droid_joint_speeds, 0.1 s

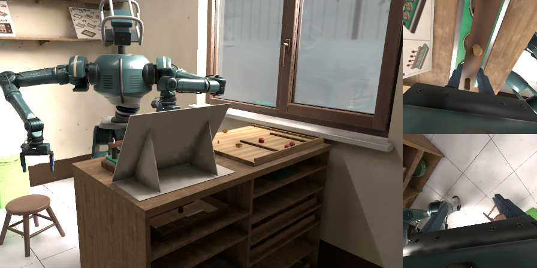R joints 50 83 -93 118 -118 56 -137, 281 -380 683, 0 0 -100, 0 -100 0, 110. L joints 79 50 -77 108 -96 96 2, 443 215 889, 0 0 -100, -82 -57 0, 33. Torso joints 331. Base. Camera 1866 144 1244, -96 14 -25, 15 99 2

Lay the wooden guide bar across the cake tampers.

[0.00, 0.00, 0.00, 0.00, 0.00, 0.00, 0.00, 0.00, 0.00, 0.00, 0.00, 0.00, 0.00, 0.00, 0.00, 0.78, 0.000, 0.000, 0.000, 0.00]
